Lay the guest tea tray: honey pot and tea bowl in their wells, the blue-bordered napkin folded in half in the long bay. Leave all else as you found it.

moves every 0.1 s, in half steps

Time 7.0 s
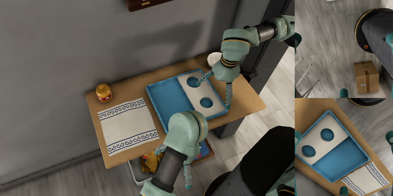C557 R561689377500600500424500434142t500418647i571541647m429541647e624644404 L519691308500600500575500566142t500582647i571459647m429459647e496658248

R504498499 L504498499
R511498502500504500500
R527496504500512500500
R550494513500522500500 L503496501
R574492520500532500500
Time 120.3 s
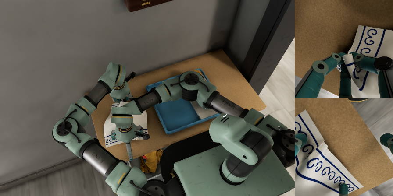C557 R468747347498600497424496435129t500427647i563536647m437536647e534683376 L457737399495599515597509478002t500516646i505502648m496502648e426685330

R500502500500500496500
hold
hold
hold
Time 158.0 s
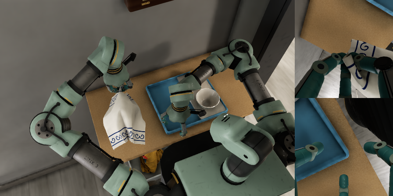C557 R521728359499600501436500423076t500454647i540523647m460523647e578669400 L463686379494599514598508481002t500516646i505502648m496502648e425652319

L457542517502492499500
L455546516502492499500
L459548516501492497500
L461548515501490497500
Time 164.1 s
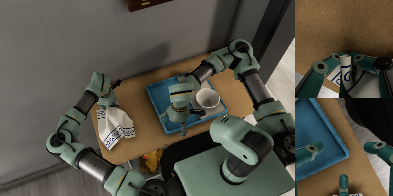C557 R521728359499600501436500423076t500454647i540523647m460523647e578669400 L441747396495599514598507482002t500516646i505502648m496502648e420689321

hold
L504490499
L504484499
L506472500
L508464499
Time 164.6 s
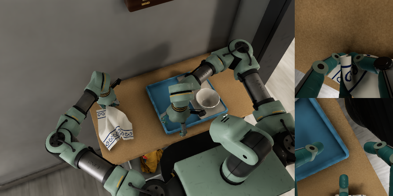C557 R521728359500600501436500423076t500454647i540523647m460523647e578669400 L441745396495599514598508482002t500516646i505502648m496502648e420688321

L511458500
L511456500
L510454503e507484512
L508456503
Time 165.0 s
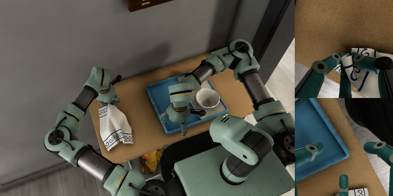C557 R521728359499600501436500423076t500454647i540523647m460523647e578669400 L442739396495599514598508482002t500516646i505502648m496502648e420685322

L507462502501500502500
L506470500
L506482498
hold
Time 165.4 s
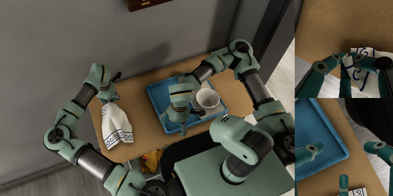C557 R521728359499600501436500423076t500454647i540523647m460523647e578669400 L443734397494599515598508482002t500516646i505502648m496502648e421682323

hold
hold
hold
hold
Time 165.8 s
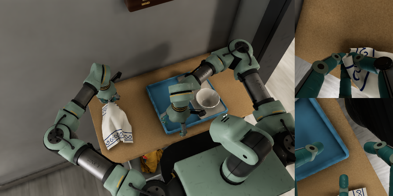C557 R521728359500600501436500423076t500454647i540523647m460523647e578669400 L443734397494599515598508482002t500516646i505502648m496502648e421682323

hold
hold
hold
hold
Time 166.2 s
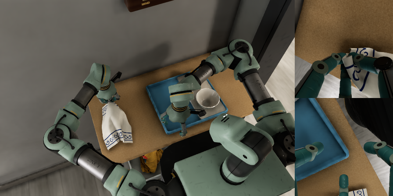C557 R521728359499600501436500423076t500454647i540523647m460523647e578669400 L443734397494599515598508482002t500516646i505502648m496502648e421682323

hold
hold
hold
hold
hold
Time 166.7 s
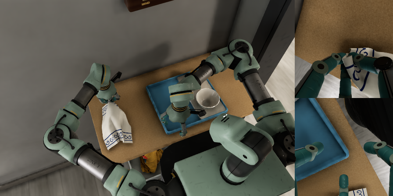C557 R521728359499600501436500423076t500454647i540523647m460523647e578669400 L443734397494599515598508482002t500516646i505502648m496502648e421682323

hold
hold
hold
L506502500
L509508501
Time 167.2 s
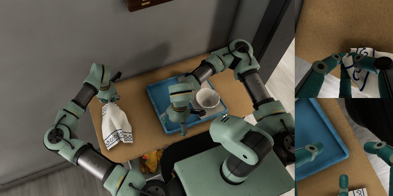C557 R521728359499600501436500423076t500454647i540523647m460523647e578669400 L443734397494599515598508482002t500516646i505502648m496502648e421682323

L510514503
L510516505
L510518503500502500500
L510516503
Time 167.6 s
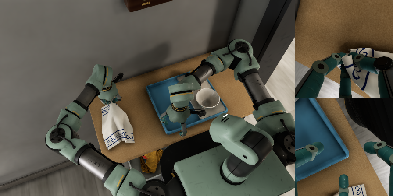C557 R521728359499600501436500423076t500454647i540523647m460523647e578669400 L444737398494599515598508482002t500516646i505502648m496502648e421684324

L507510502
L504504500500500500500
hold
hold
L504496499
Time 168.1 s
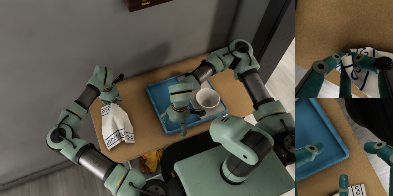C557 R521728359499600501436500423076t500454647i540523647m460523647e578669400 L445739398495599514598508482002t500516646i505502648m496502648e421685324

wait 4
L504496499
hold
hold
Lt500488494i479508485m520508486
L501496497t500492497i489502492m510502493
Lt500503500i508491497m491491498
L501494497t500498501i506492498m493492499
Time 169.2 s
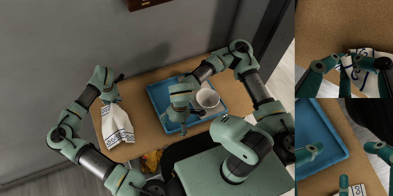C557 R521728359499600501436500423076t500454647i540523647m460523647e578669400 L445738398495599515598508482002t500515645i507499647m495500647e421685324

L501494497t500508502i514488499m484488500
Lt500502501i508494501m492494501
L500494500t500510500i512493500m488493500
L501490502t500503499i503498500m497498500
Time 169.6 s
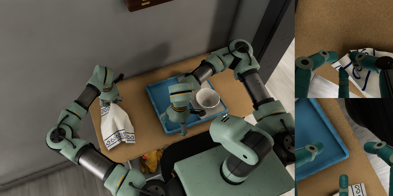C557 R521728359499600501436500423076t500454647i540523647m460523647e578669400 L445738398495599515598508482024t500520647i518490646m483490646e421685324

L498476505t500510500i509495500m491495500
L496462506t500504500i503498500m496498500
L493446509t500511500i510494500m490494500
L492438512t500516500i515492500m485492500
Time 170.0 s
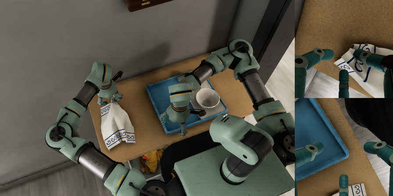C557 R521728359500600501436500423076t500454647i540523647m460523647e578669400 L444734399495599514598508482041t500529646i524486646m475486646e422682324

L492442512t500516500i514492500m486492500
L491452510500498500500
L491466505499498498500
L490474502499496496500t500501500m499499500
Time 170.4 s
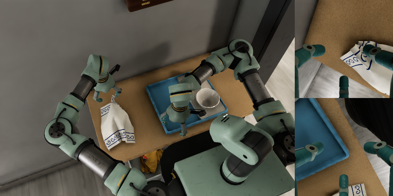C557 R521728359499600501436500423076t500454647i540523647m460523647e578669400 L442725401495599515598508482072t500544646i538478646m462478646e423676326

L489480500499494492500
L486480497499492487500t500499500i499500500m501500500
L484482493498490484500t500495499i494504499m506504499
L479482491497486482500t500497500i497502500m503502500
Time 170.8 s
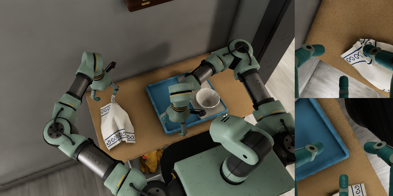C557 R521728359499600501436500423076t500454647i540523647m460523647e578669400 L440723401500599514599502486070t500543646i537478646m463478646e422676325

L479484489498484479500t500491499i489506498m511506498
L476486488497482475500t500498501i499501501m501501501
L475488484498480473500t500495499i494504499m507504499
L471490481497478469500t500489498i487508497m513508497
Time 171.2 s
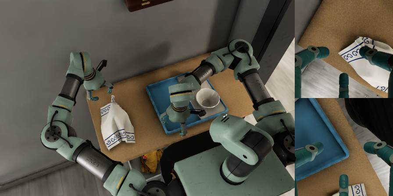C557 R521728359499600501436500423076t500454647i540523647m460523647e578669400 L436721399512598512599488496057t500538646i531482646m469482646e421676323

L468492478496476467500t500497500i497502500m503502500
L467492476497476465500t500491498i490505497m510506497
L466494474496474463500t500501501i501499502m498499502
L468494472496472463500t500499501i502499502m498498502
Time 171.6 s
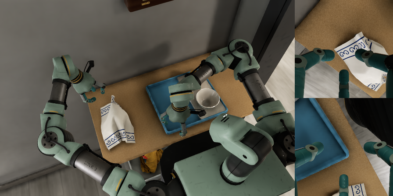C557 R521728359499600501436500423076t500454647i540523647m460523647e578669400 L431720396529595513595469509037t500529645i522487644m478488644e418679318

L473496474495476465500t500499501i499501501m502501501
L479496478498480473500t500500501i503498501m497498501
L489498487498488484500i502499501
L495498493499494492500
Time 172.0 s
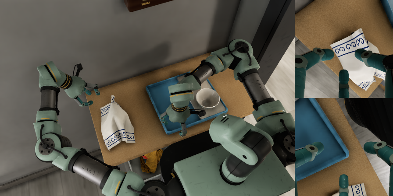C557 R521728359500600501436500423076t500454647i540523647m460523647e578669400 L427720392543589516586454521042t500530646i525486646m476486646e416681315

L501496497
hold
hold
R490498497497506503500t500503499i496498499m504498499 L507496484499498498500t500498499i496502499m503502499
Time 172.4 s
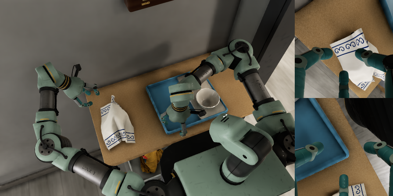C557 R521728359499600501436500423076t500454647i540523647m460523647e578669400 L427720392544588516585453522044t500530646i526485647m474485646e416681315

R479498495495514508500t500512498i485491497m515491497 L508498471500498496500t500490497i487507495m512507496
R461500494491524514500t500507500i494496500m506496500 L513500450502496493500t500496500i495502500m504502500
R450500492488532518500t500511501i490494501m510494501 L514504437501494491500t500494501i495503501m505503501
R443502490486536518500t500510501i492496501m508496501 L517504427501494491500t500494502i500500502m500500502
